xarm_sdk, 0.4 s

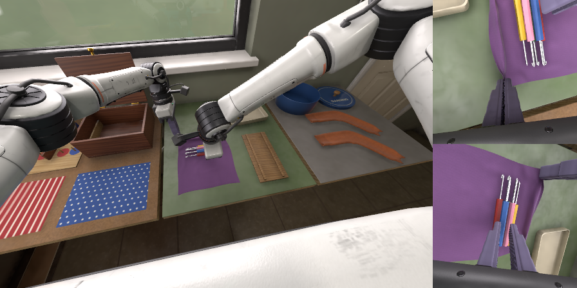R 476 -42 53, 42 1 -91, 91 3 42, 16. L 567 76 24, -21 -10 -97, -98 3 21, 2. Base. Head -10 52. Camera 144 -13 494, 61 -11 -79, -17 -98 0
right.set_servo_cartesian([476.5, -41.6, 53.0, 154.9, -0.1, 91.9])
right.set_gripper_position(107)
left.set_servo_cartesian([567.2, 75.6, 24.1, 168.0, -6.0, -90.2])
left.set_gripper_position(12)
base.move(0.0, 0.0, 0.0)
head.move(-10.1, 52.0)

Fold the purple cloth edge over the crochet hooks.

right.set_servo_cartesian([473.0, -40.8, 62.8, 154.9, 0.0, 91.8])
left.set_gripper_position(0)
head.move(-10.2, 52.0)
